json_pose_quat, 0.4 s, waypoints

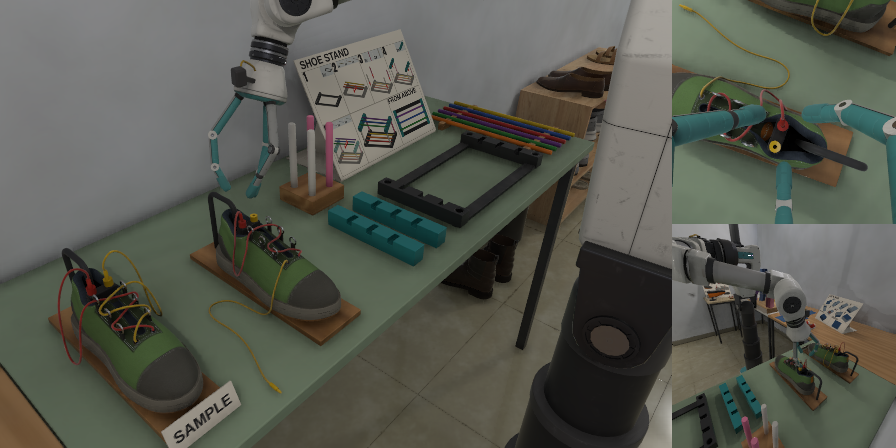R 582 -38 989, -5 42 -91, 97 -20 -14, 51, tips 0 -24 200, 21 12 200, -40 23 208. Camera -10 487 1419, 51 -67 -54, -80 -61 1
{"arm": {"position": [0.582, -0.038, 0.989], "rotation": [0.183, -0.765, -0.606, -0.116], "gripper": 0.051, "thumb": [0.000, -0.024, 0.200], "index": [0.021, 0.012, 0.200], "middle": [-0.040, 0.023, 0.208]}}

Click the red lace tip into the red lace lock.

{"arm": {"position": [0.581, -0.032, 0.990], "rotation": [0.067, -0.732, -0.677, -0.025], "gripper": 0.047, "thumb": [0.000, -0.024, 0.199], "middle": [-0.033, 0.019, 0.206]}}
